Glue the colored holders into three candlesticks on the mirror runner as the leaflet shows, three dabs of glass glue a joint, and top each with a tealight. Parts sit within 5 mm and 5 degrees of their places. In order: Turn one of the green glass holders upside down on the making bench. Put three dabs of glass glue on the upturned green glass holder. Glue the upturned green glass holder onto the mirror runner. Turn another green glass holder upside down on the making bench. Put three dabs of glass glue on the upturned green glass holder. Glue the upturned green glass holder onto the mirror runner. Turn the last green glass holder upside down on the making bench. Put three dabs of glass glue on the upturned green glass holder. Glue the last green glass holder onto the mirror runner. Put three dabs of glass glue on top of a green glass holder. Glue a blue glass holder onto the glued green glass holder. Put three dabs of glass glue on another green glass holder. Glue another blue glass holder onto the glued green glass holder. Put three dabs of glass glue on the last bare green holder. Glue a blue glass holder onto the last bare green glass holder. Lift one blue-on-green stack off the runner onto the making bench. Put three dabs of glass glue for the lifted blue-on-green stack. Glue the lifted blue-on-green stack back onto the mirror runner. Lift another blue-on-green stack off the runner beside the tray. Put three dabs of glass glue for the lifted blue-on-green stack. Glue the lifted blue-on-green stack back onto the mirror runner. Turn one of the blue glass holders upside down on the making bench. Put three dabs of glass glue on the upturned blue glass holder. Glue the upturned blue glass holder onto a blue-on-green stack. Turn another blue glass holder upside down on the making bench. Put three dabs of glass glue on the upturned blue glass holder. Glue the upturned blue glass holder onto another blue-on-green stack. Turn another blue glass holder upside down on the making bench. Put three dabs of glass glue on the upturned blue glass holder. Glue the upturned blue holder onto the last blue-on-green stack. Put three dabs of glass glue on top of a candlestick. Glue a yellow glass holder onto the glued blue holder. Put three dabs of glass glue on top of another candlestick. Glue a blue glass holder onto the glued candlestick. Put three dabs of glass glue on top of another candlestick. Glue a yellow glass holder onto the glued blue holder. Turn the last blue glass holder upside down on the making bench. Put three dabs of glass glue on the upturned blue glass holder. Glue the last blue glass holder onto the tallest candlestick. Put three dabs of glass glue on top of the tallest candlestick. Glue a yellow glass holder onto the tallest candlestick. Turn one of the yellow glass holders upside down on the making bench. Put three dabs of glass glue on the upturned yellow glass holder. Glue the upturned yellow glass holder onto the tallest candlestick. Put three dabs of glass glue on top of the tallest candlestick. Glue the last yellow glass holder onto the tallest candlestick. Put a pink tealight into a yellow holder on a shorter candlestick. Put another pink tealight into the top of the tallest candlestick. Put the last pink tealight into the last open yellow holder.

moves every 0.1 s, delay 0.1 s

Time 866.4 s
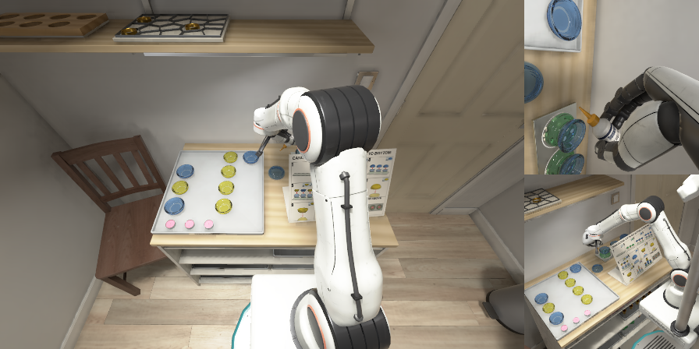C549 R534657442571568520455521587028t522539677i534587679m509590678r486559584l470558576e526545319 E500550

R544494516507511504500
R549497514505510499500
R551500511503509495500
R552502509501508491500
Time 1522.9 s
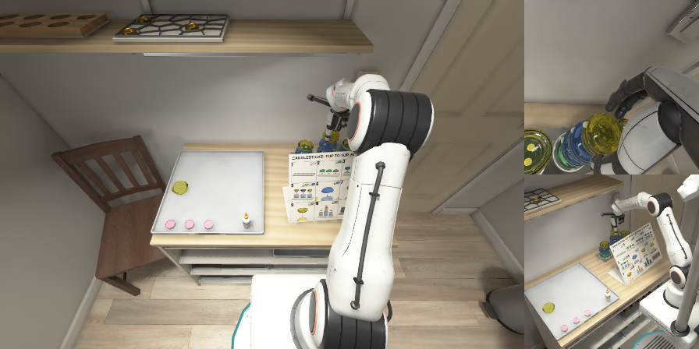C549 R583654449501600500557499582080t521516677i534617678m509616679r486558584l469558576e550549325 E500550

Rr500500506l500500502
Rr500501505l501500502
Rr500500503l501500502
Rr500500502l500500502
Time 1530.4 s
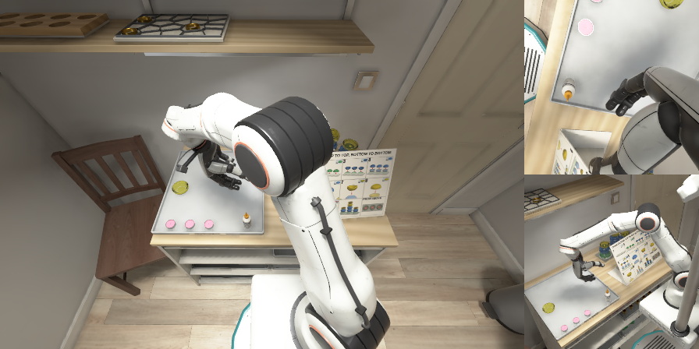C549 R482649375584553489452582532087t521512677i534620678m509621678r486557594l469555584e507542305 E500550

R494500493491485501500
R495501493491486501500
R495501493491486500500
R496500493491487500500
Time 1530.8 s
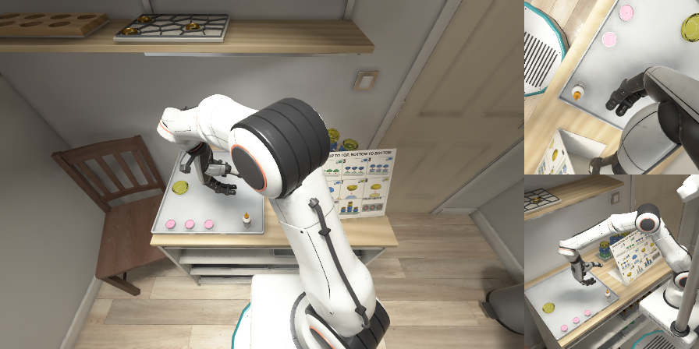C549 R479650373584554502447584508087t521512677i534620678m509621678r486557594l469555584e506543305 E500550

R496499494492488501500
R497499495494489501500
R498499496496493501500
R500500497497497500500
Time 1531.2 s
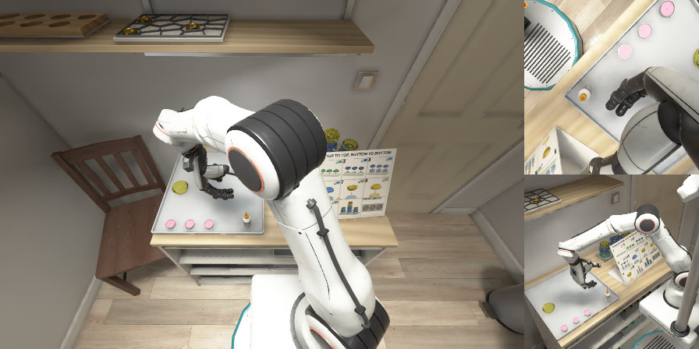C549 R477650371583555511446584489087t521512677i534620678m509621678r486557594l469555584e505543305 E500550

hold
R501499499500500500500
hold
R501499499
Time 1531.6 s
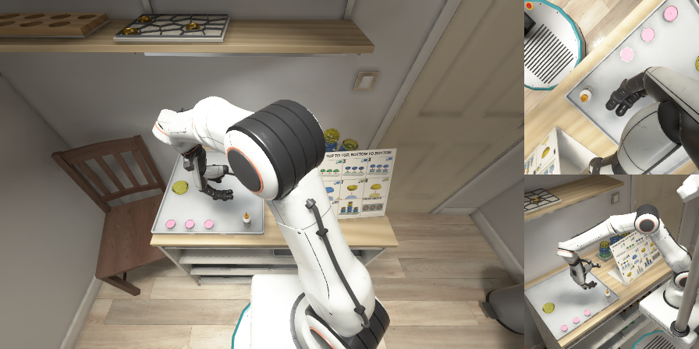C549 R476650371583555512447583487087t521512677i534620678m509621678r486557594l469555584e505543305 E500550

hold
hold
R502499499
R503499499
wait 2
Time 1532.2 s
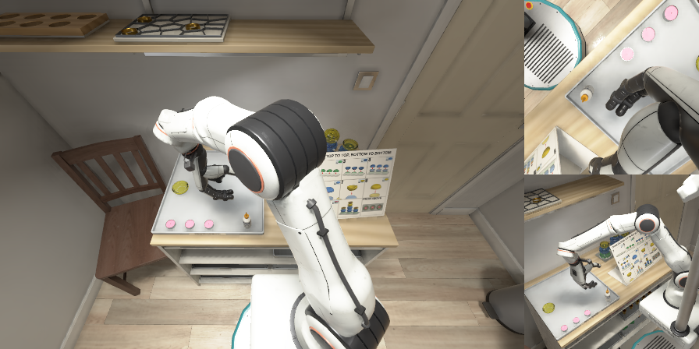C549 R477650371583555512446583487087t521512677i534620678m509621678r486557594l469555584e505543305 E500550

hold
R500500499499498500500t500506500i500495500m500495500
R499500498498496500500t500511500i500490500m500489500
R497501496496493501500t501503500i500499500m500499500r500500499
R495502495495489501500t501500500i500499500m500499500r500501500
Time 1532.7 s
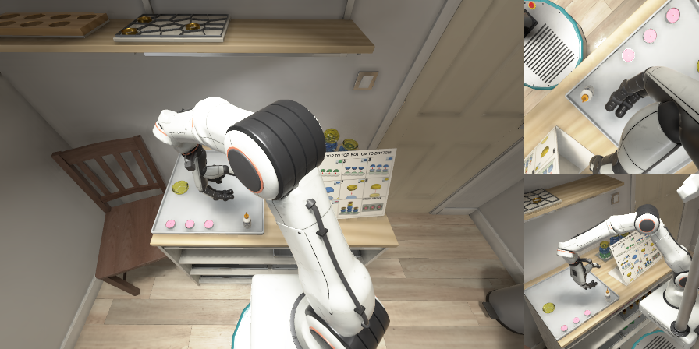C549 R476651371582555513447583484076t521517677i534615678m509615678r486557594l469555584e505543305 E500550

R495503494493487501500t500503500i500496500m500496500r500501500
R494504493492486501500t500504500i500495500m500495500r500500501
R494504494492485502500t500504500i500496500m500496500
R494503494492484502500t500503500i500498500r500500499
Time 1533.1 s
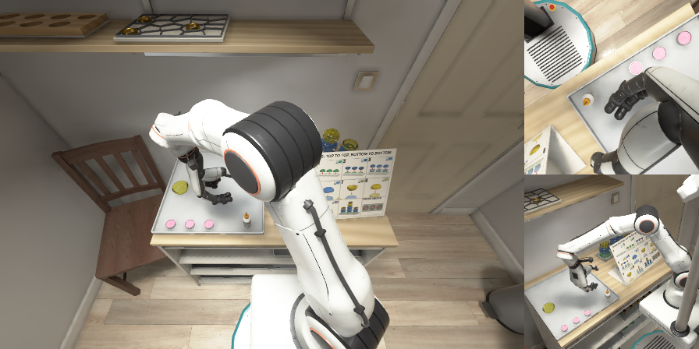C549 R473652369578558523450580466068t521521677i534611678m509611678r486558594l469555584e504544304 E500550

R494503494492485501500t500501500i500499500r500500499
R494503494492485501500t500502500i500498500m500499500
R494505494492485501500t499500500i500500499
R495506493492485501500
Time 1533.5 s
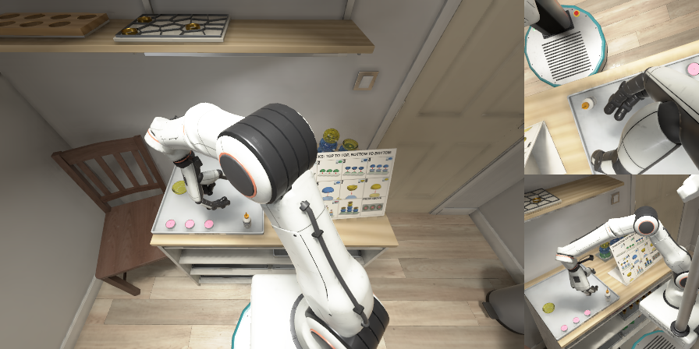C549 R470654367570563534460574446065t522523677i534609678m509610678r486557593l469555584e503544304 E500550

R495506492493486501500i500501500
R495507491493485501500
R495508490492485500500
R496508490492485500500
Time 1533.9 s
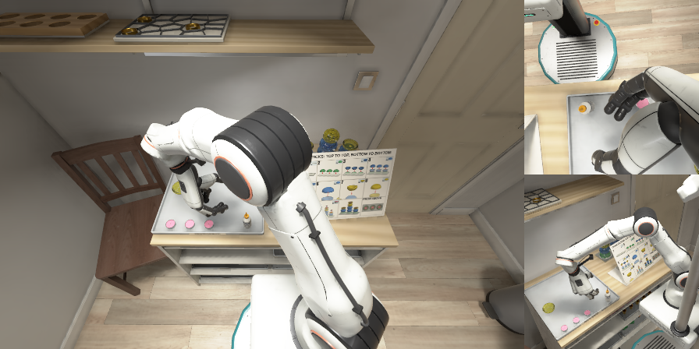C549 R466658365560568542474566430065t521523677i534609678m509609678r486557593l469555584e501545303 E500550

R495508490492485500500
R495509490493485500500
R496510490493485500500
R497510489492485499500
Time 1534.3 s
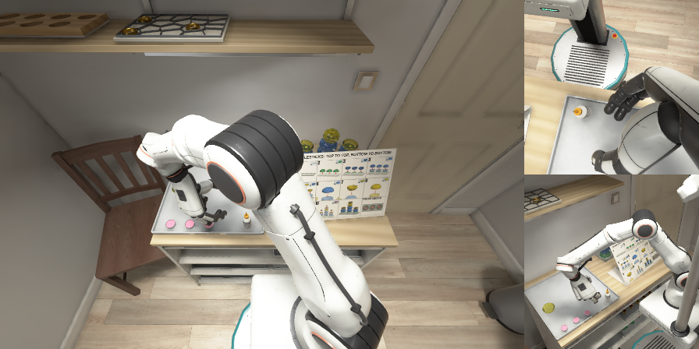C549 R463662361550573546492557418065t521523677i534609678m509609678r486557593l469555584e498546303 E500550

R498510488493485498500
R500511488493485498500
R501512486493485497500
R502513485493486495500t501500500
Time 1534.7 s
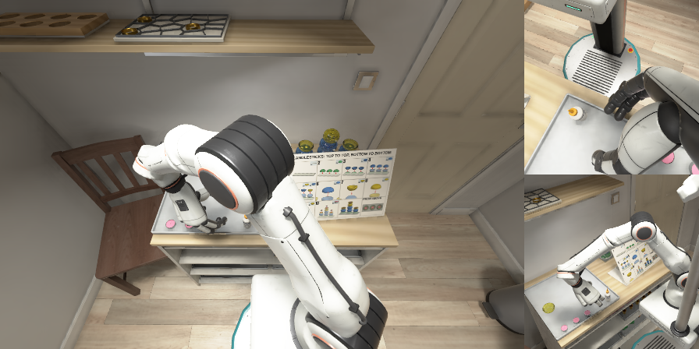C549 R461667356540578549514547413065t521523677i534609678m509609678r486557593l469555584e496547302 E500550

R503513485494485495500
R504513486494485495500
R508513486495486494500
R510514486496486492500
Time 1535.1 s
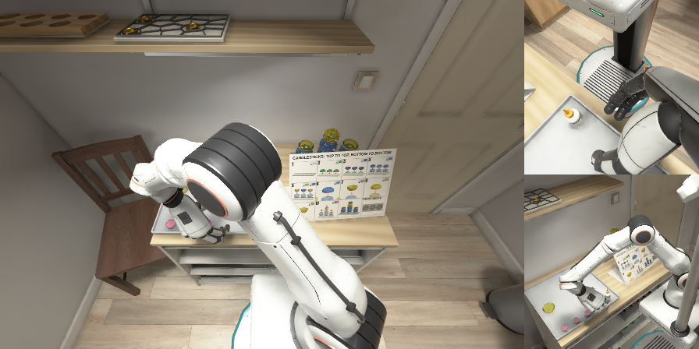C549 R462674350534580549537537415065t522523677i534609678m509609678r486557593l469555584e492549300 E500550

R513513486497487491500
R514512487498487490500
R516511487499487489500
R515510488500487489500
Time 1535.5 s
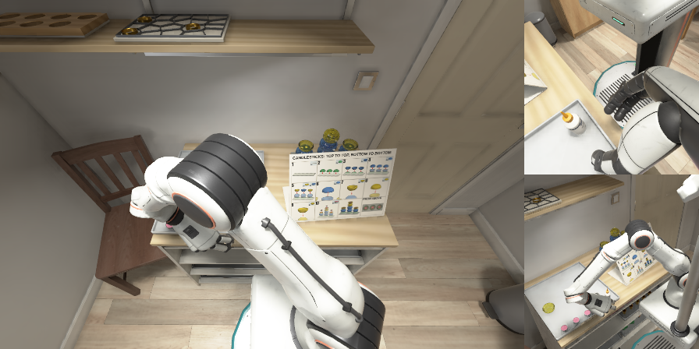C549 R467680344534578553558526423065t522523677i534609678m509609678r486557593l469555584e487551298 E500550

R515508489502488489500
R515507491504489488500
R516506493505489488500
R516505494506488489500
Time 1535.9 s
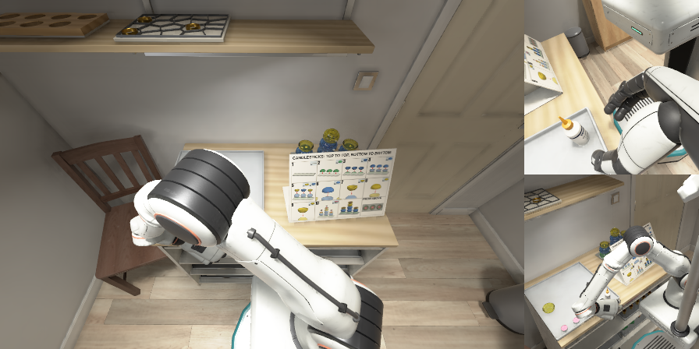C549 R473683340536570561576517437065t522523677i534609678m509609678r486557593l469555584e481555294 E500550

R515504495507488490500
R513502497507488490500
R511501498508488491500
R509499499509488492500
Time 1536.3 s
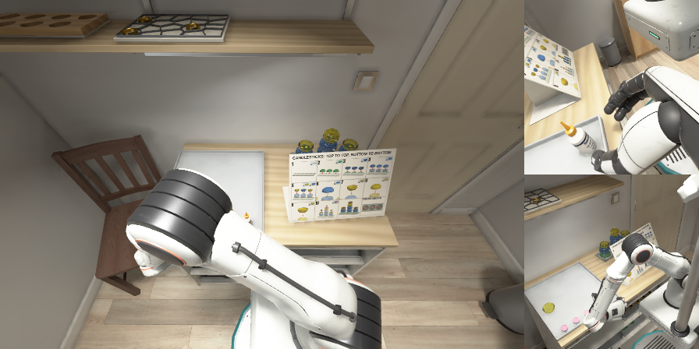C549 R479685339533558574588509454065t522523677i534609678m509609678r486557593l469555584e476559289 E500550

R508499500509488493500
R506498500509488494500
R505498500508489494500
R505498500506491495500
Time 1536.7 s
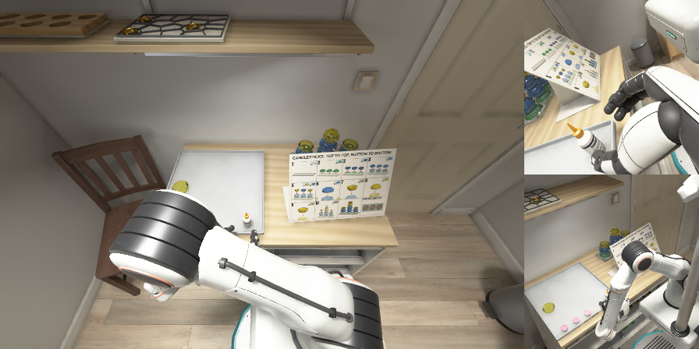C549 R482684340524544587596504472065t522523677i534609678m509609678r486557593l469555584e471562284 E500550

R504499501504494497500
R503499501503496498500
hold
hold
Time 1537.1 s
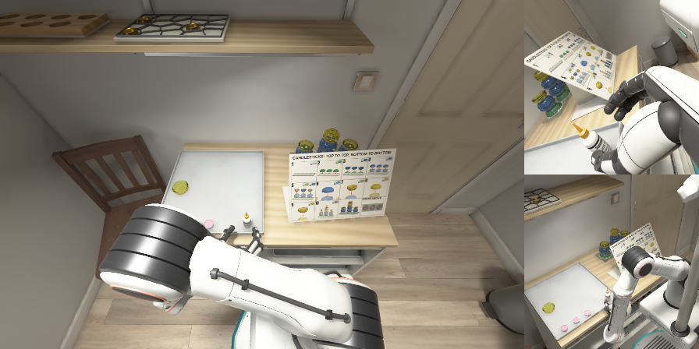C549 R483683341516536592598500483065t522523677i534609678m509609678r486557593l469555584e468565281 E500550

R501500500
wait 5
R501500501
hold
hold
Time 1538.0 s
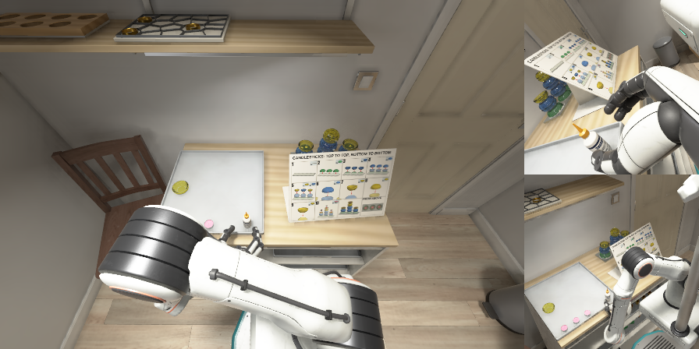C549 R483683341516536592598500483065t522523677i534609678m509609678r486557593l469555584e468565281 E500550

hold
R501500502
R501502504
R502505508
R503507511
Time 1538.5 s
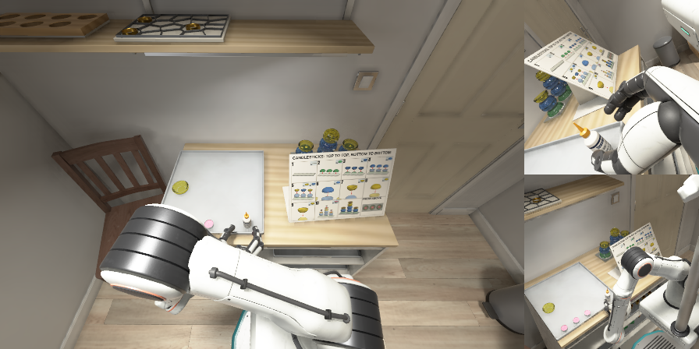C549 R483683342516536592598500483065t522523677i534609678m509609678r486557593l469555584e468566282 E500550

R504509513
R505509513
R505509513
R504507512
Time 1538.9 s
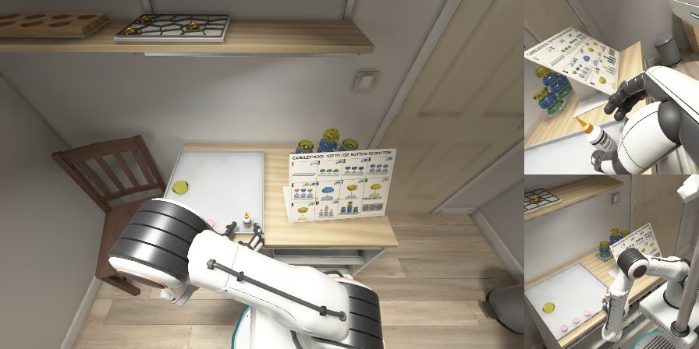C549 R484687347517536592598499483065t522523677i534609678m509609678r486557593l469555584e467569286 E500550

R503506511
R503505511
R503504509
R503503507
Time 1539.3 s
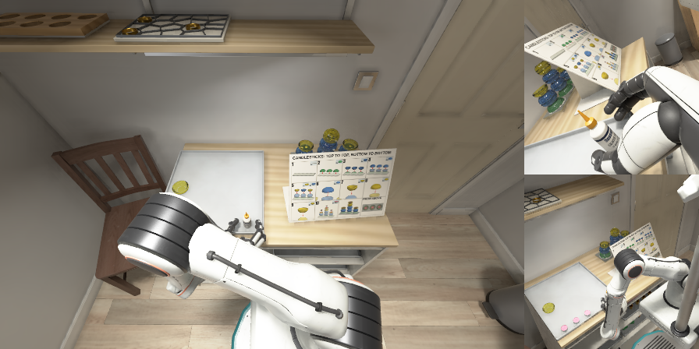C549 R486690352517536592598500482065t522523677i534609678m509609678r486557593l469555584e466572290 E500550

R502502505501500500500
R501501503
hold
hold
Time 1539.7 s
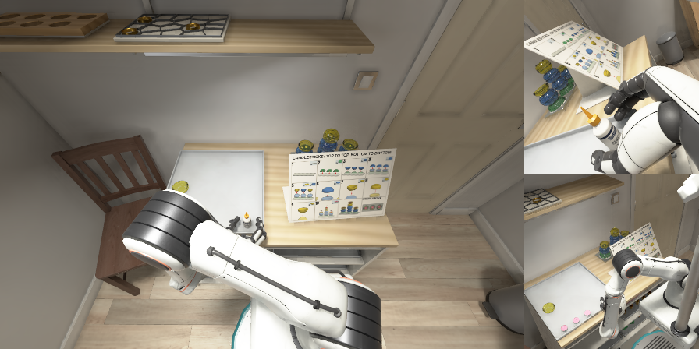C549 R486692355517535592598500482065t522523677i534609678m509609678r486557593l469555584e466573292 E500550

hold
Rt500505500i500495500m500495500
hold
Rt500505500i500495500m500495500
Rt500504500i500495500m500496500
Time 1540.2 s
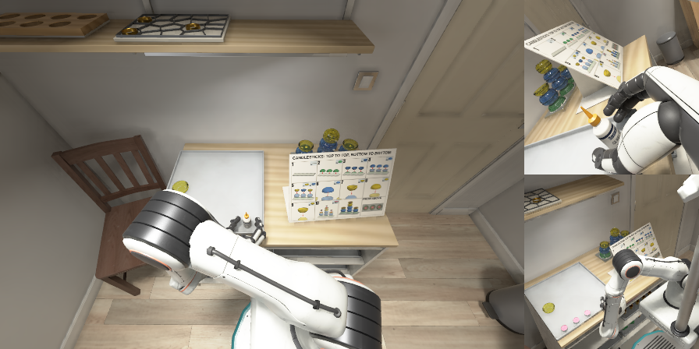C549 R486692355516535592598500483056t522527677i534605678m509605678r486557593l469555584e466573292 E500550

Rt500504500i500495500m500496500
Rt499504500i500495500m500496500
Rt499504500i500495500m500496500
Rt500505500i500495500m500496500
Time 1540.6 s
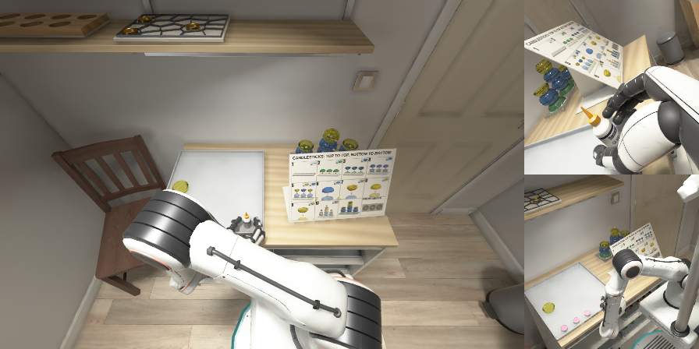C549 R486692355516535592598500483046t521532677i534599678m509600678r486557593l469555584e466573292 E500550

Rt500505500i500495500m500496500
Rt500505500i500495500m500496500
Rt500505500i500495500m500496500
Rt500505500i500495500m500496500
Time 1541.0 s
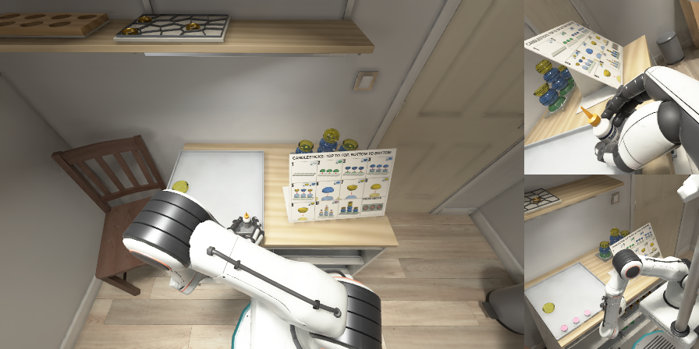C549 R486692355516535592598500483034t521538677i534592678m509595678r486557593l469555584e466573292 E500550

Rt500505500i500495500m500496500
Rt500500499i500499500m500496501
Rt500500499m500499500
Rt500506499i499497499r500500499
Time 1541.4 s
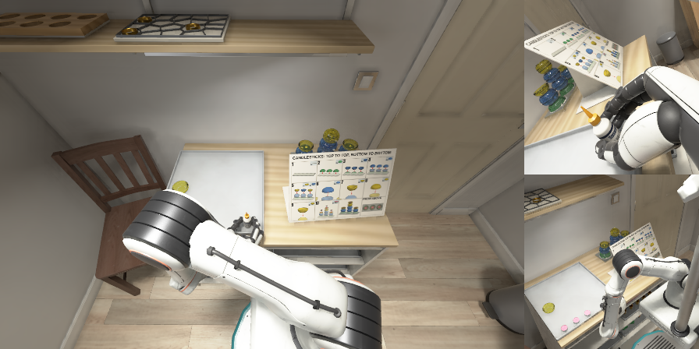C549 R486692355516535592598500483030t521539677i534590679m509591679r486557593l469555584e466573292 E500550

Rt500509499i499496499m500499499r500500496l501501497
Rt500508499l501501496
Rm500498499r500500496
Rt501506499r500500496l500501497
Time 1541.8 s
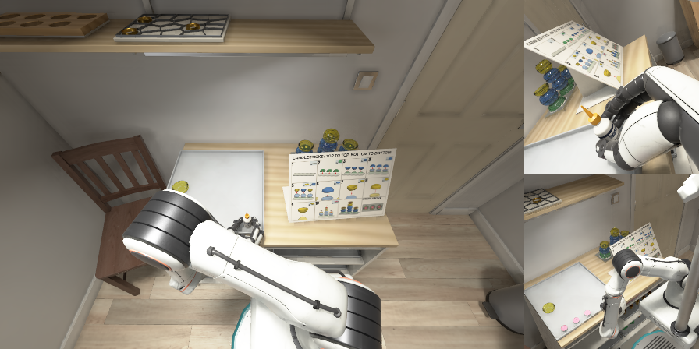C549 R486692355516535592598500483028t521541677i534590678m509591678r486557590l470556581e466573292 E500550

Rr500500496l500501497
hold
Rr500501497l500501498
R501497500
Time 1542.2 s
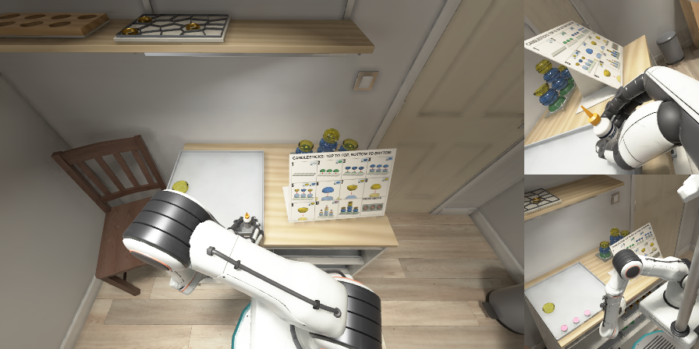C549 R486692355516535592598500483028t521541677i534590678m509591678r486557586l469557578e466573292 E500550

R501494499
R502488498r499501499l501500499
R502480498
R501475499500500501500
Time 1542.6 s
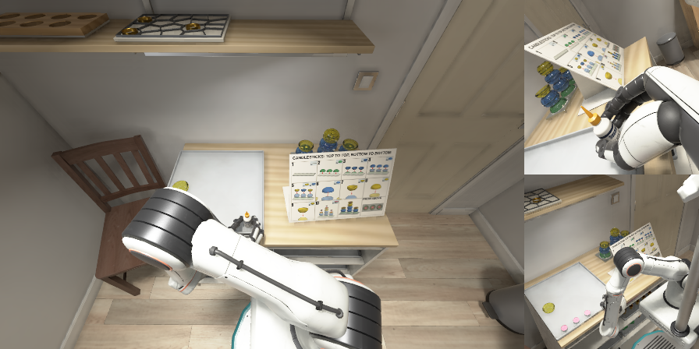C549 R486688354516535592598500483028t521541677i534590678m509591678r486558584l469558576e467571292 E500550

R500474501501501502500
R501478504503502504500
R500482509506504507500
R500488513508505510500
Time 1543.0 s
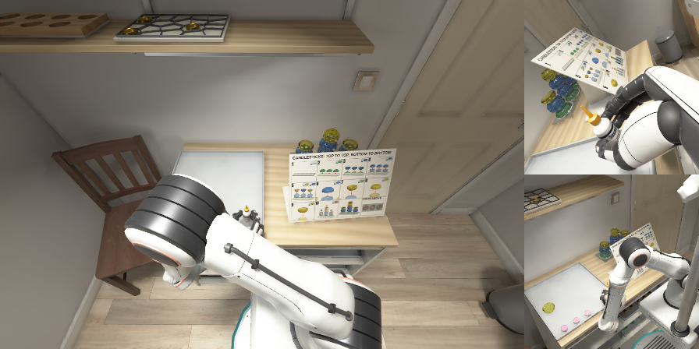C549 R486678356516534593598505481028t521541677i534590678m509591678r486559584l469558576e473562290 E500550

R500492517509506512500
R501495519510507513500
R501495519510507514500
R502495518509506513500
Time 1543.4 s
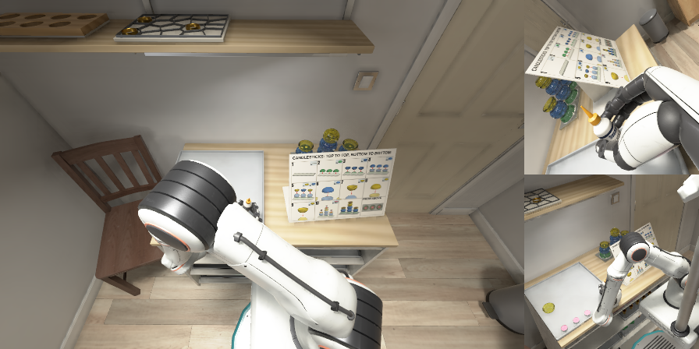C549 R486674364520524595593526474028t521541677i534590678m509591678r486559584l469558576e477559294 E500550

R502495518509507513500
R503494519510507513500
R504494519510507513500
R505495519509507513500
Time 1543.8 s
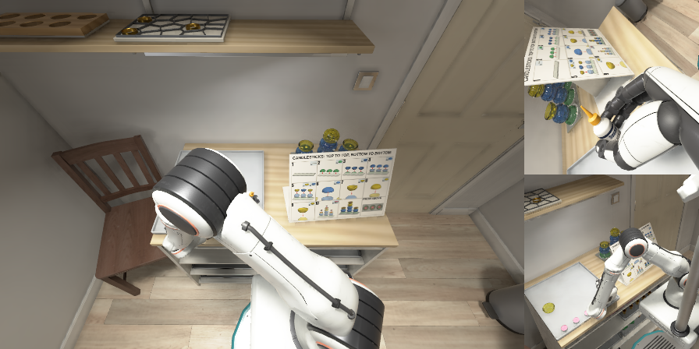C549 R487671372527514595582548470028t521541677i534590678m509591678r486559584l469558576e480558299 E500550

R505494519509508512500
R505494519510508512500
R505493519510508512500
R507493518509508512500
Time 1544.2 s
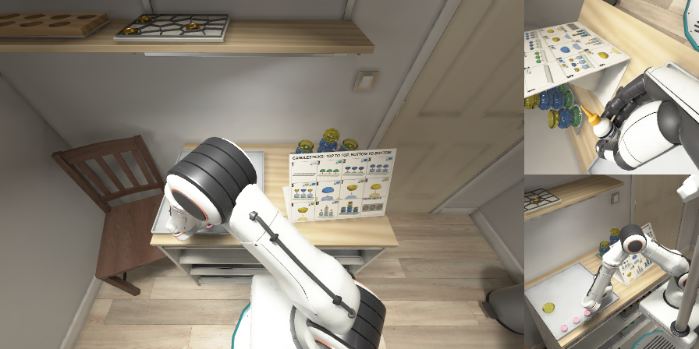C549 R489669381537506593568567469028t521541677i534590678m509591678r486559584l469558576e484557304 E500550

R507493519509509512500
R507493519510509511500
R507492519510509511500
R509492518510509511500
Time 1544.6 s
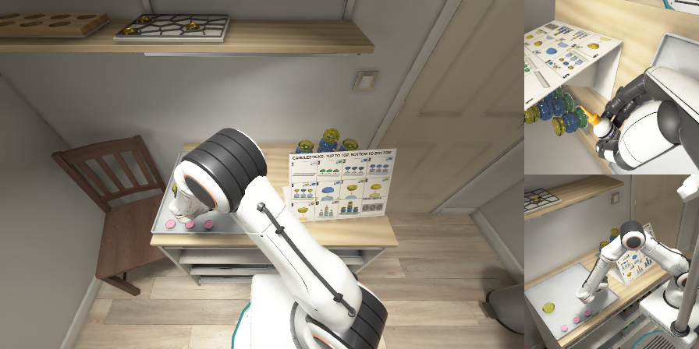C549 R493666389549500587551582472028t521541677i534590678m509591678r486559584l469558576e488557308 E500550

R510492518510509511500
R511492518510509510500
R511492518510509510500
R511491518510510510500
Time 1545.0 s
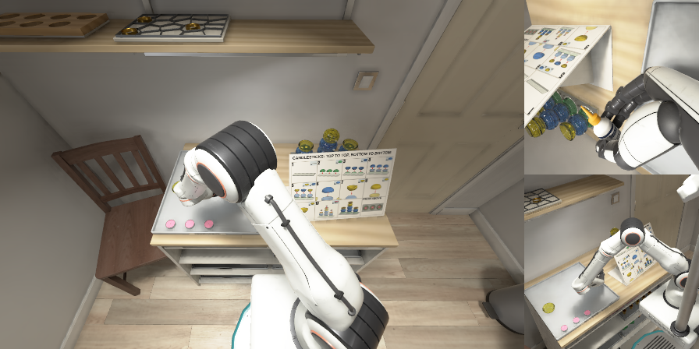C549 R498662397562496578533592479028t521541677i534590678m509591678r486559584l469558576e491556312 E500550

R512491518510510510500
R513491518510509510500
R513491519511510510500
R513491518511510510500
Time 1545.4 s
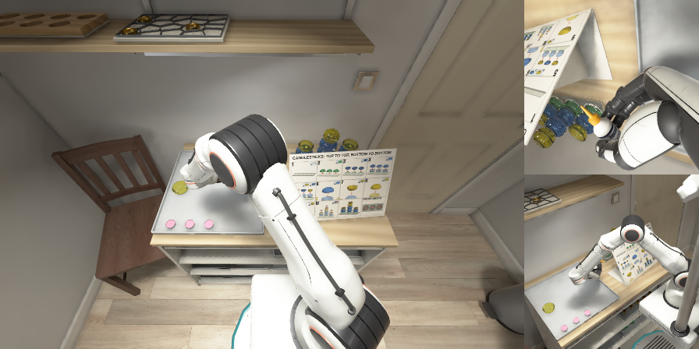C549 R503658405574494567516598491028t521541677i534590678m509591678r486559584l469558576e496556315 E500550

R514491518511510510500
R516489518511510509500
R517489518511510509500
R517490518511510509500
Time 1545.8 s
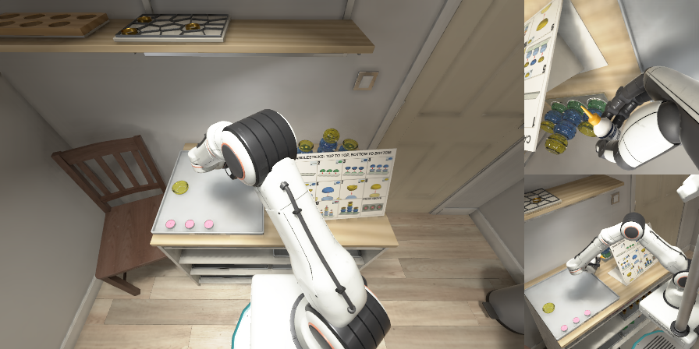C549 R510655413585496552501600506028t521541677i534590678m509591678r486559584l469558576e500556319 E500550

R518490518511510509500
R519490518511510508500
R521489518511510508500
R522490518512509508500
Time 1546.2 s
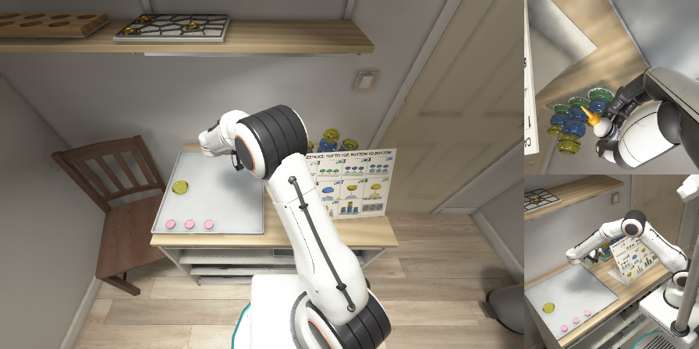C549 R518651420593500537491597523028t521541677i534590678m509591678r486559584l469558576e505556322 E500550

R523489518512509508500
R525488518512509508500
R528487518513509508500
R529489517513509507500
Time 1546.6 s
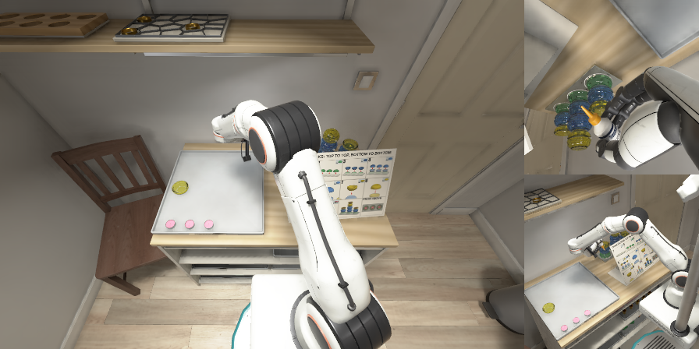C549 R529647428597506523484589543028t521541677i534590678m509591678r486559584l469558576e510555325 E500550

R531488518513509507500
R532488519513509507500
R535487519514508506500
R538486518514508506500
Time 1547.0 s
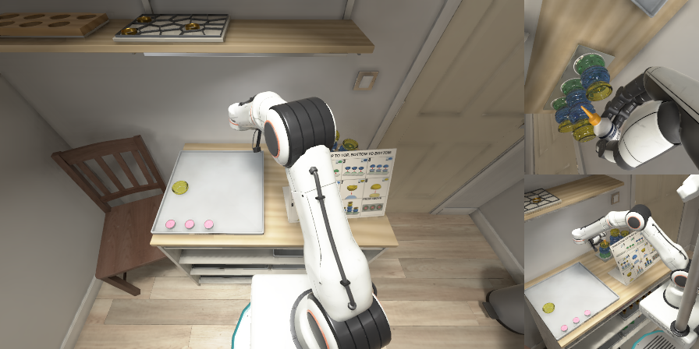C549 R543642436599513510483577562028t521541677i534590678m509591678r486559584l469558576e516555327 E500550

R539486517514507506500
R542486518515507506500
R546487517516507505500
R547487514516506505500
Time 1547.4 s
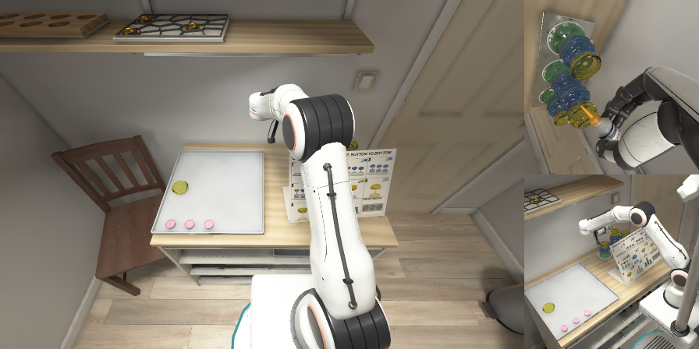C549 R560637443598521501486560579028t521541677i534590678m509591678r486559584l469558576e524554329 E500550

R549487513516505505500
R550488512515505505500
R550492510515504505500
R545495508513503504500
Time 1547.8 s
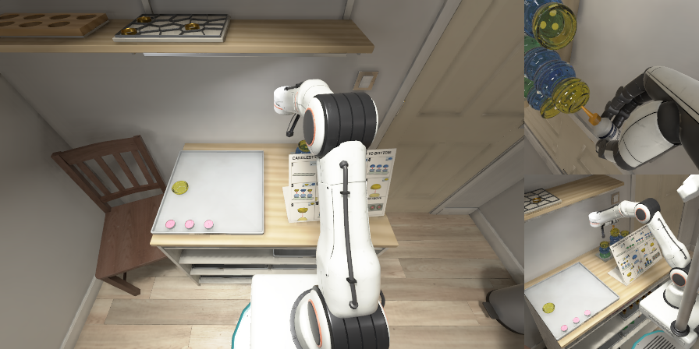C549 R581633449596529498491539592028t521541677i534590678m509591678r486559584l469558576e533552329 E500550

R537500505511502503500
R524505503508500502500
R512510501504499501500
R504510499
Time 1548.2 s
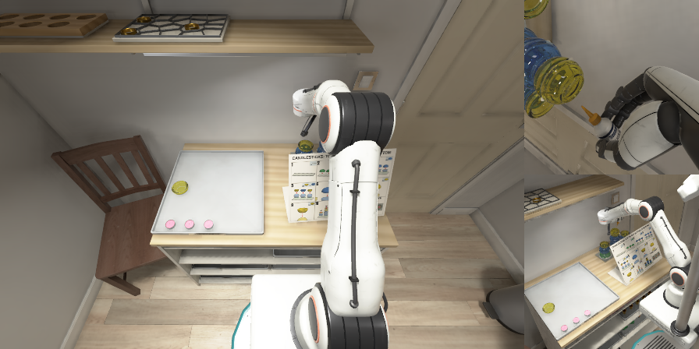C549 R595634452594535499492524597028t521541677i534590678m509591678r486559584l469558576e539552329 E500550

R500510498
R498507498
R498504498t500505499i500496499m500497499r500501500
hold
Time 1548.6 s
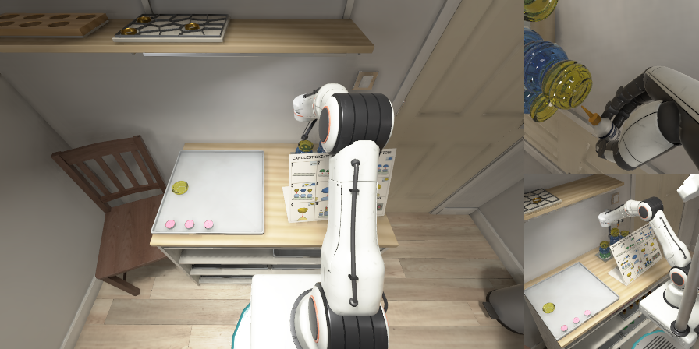C549 R595638452594534500492524597028t521541677i534590678m509591678r486559584l469558576e540553330 E500550

hold
R500499499
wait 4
R499498498
hold
hold
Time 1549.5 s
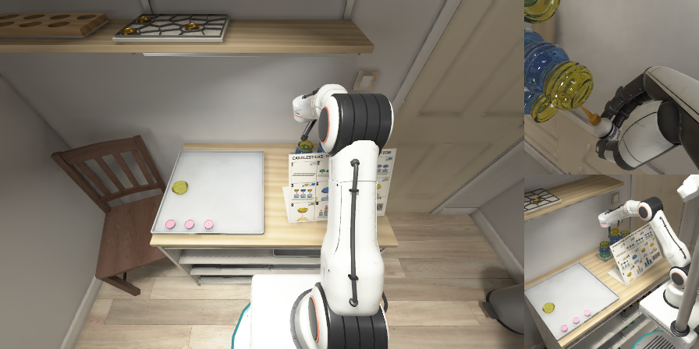C549 R595638451594534500491524597028t521541677i534589678m509591678r486559584l469558576e540553330 E500550

hold
Rt500507498
Rt501511497i499494498m500495497r500501499
Rt501513496i499493498m499494497r500501498l500500498
Rt501513497r500501497l500501497
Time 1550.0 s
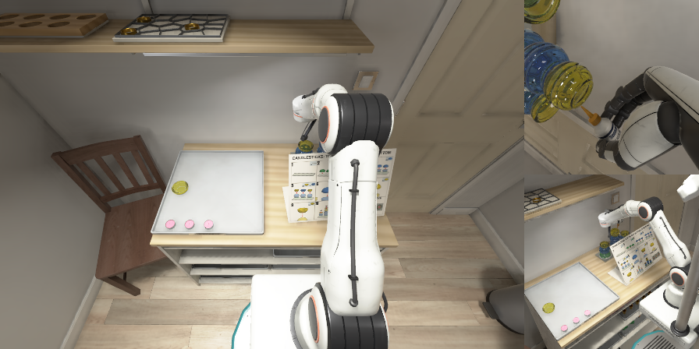C549 R595638451594534500491524597027t521541677i534589678m509591677r486559584l469558576e540553330 E500550

Rr499501497
hold
hold
R499499498
R498500498
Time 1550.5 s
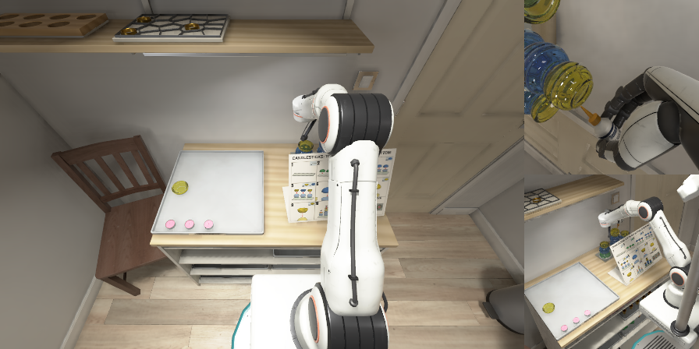C549 R595638451594534500491524597027t521542677i534589678m508591677r485560580l469559573e540553330 E500550

R498500498
R498501498
R499501498
R499501498
